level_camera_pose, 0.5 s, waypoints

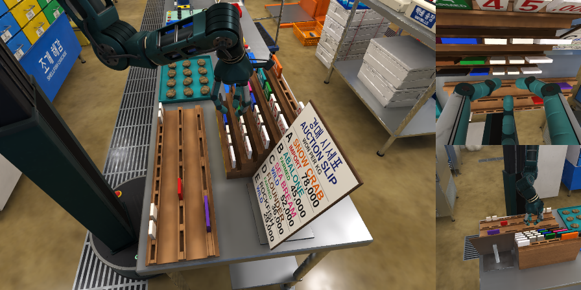R 31 423 512, 0 99 -10, -39 -9 -92, 29, tips 0 -22 153, 20 11 153, -20 11 153. Base. Camera 1411, -2 75 66, 100 3 0
R508606378500599490461491408029t500500500i500500500m500500500 B500500500

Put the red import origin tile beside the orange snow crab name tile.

R477623343502598481460483410029i499500499
